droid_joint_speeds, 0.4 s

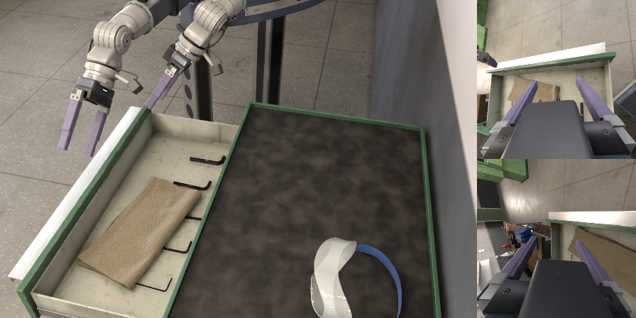R joints 53 87 89 0 -42 90, 505 -773 1080, 45 -60 -67, -41 53 -75, 80. L joints -58 141 141 28 -64 -85, 383 -549 1049, -13 -59 -79, -72 61 -34, 80. Torso joints 750. Camera 1282 -862 1687, -64 39 -67, 52 86 0

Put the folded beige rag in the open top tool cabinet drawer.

done
